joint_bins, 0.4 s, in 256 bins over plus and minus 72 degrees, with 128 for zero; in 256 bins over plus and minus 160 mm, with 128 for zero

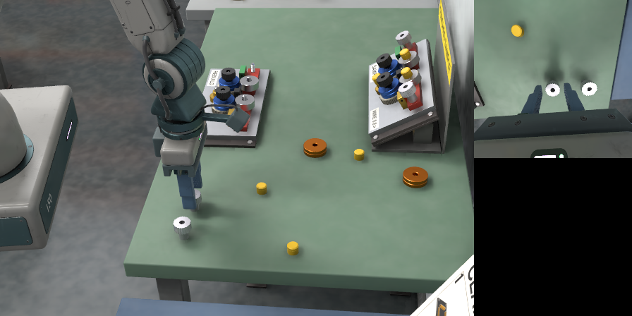R joints -1 24 -12 137 16 20 -17, 396 -58 37, 1 1 -100, -16 -99 -1, 40. Torso joints 574. Base. Camera 502 -984 790, -3 80 -60, 100 -2 -7

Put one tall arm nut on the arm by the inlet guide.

129 129 129 128 129 127 127 93 128 128 128 128
